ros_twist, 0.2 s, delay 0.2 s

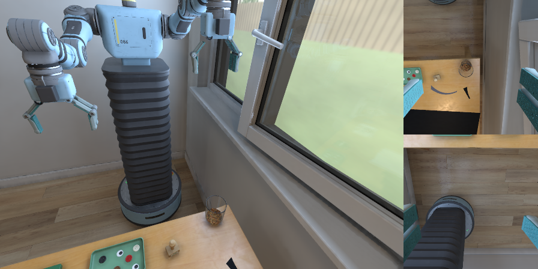R 552 -212 1126, 0 0 -100, 0 -100 0, 120. L 556 216 1282, 1 5 -100, 2 100 5, 112. Camera 1079 -21 1411, -78 32 -54, 33 94 7

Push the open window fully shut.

right_twist: {linear: {x: 0.000, y: 0.000, z: 0.000}, angular: {x: 0.00, y: 0.00, z: 0.00}}
right_gripper: {position: 0.120}
left_twist: {linear: {x: 0.037, y: 0.037, z: -0.021}, angular: {x: 0.59, y: -0.12, z: -0.23}}
left_gripper: {position: 0.097}
